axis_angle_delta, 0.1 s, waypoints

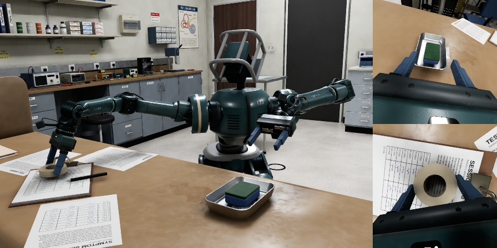R 380 -778 42, 22 -37 -90, -86 -50 -1, 89. L 592 -97 136, 62 -67 -42, -73 -68 -1, 76. Camera 1509 -441 421, -97 12 -22, 13 99 -4

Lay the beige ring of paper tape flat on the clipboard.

right position: 0.1 0.0 -1.0; rotation: -0.14 -0.93 0.34 0.1; gripper: 8.3
left position: 0.0 0.1 0.1; rotation: 0.85 0.42 -0.30 0.1
